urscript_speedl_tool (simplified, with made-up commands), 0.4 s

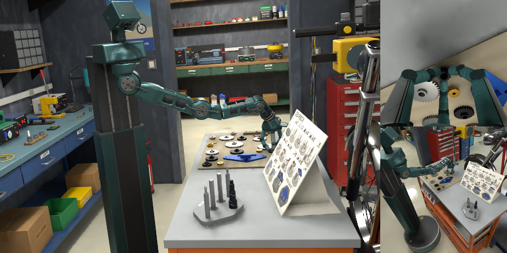R 345 607 1880, 0 100 0, -91 0 -42, 21, tips 0 -15 149, 17 10 151, -19 11 151. Base. Camera 633, -2 24 97, 100 9 0

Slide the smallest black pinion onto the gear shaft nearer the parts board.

speedl(in_tool([-0.001, 0.001, -0.069, 0.00, 0.00, 0.00]), a=5)
rq_move(244)
set_thumb([0.000, 0.000, 0.000])
set_index([0.000, 0.000, 0.000])
set_middle([0.000, 0.000, 0.000])
set_base([0.000, 0.000, 0.000])
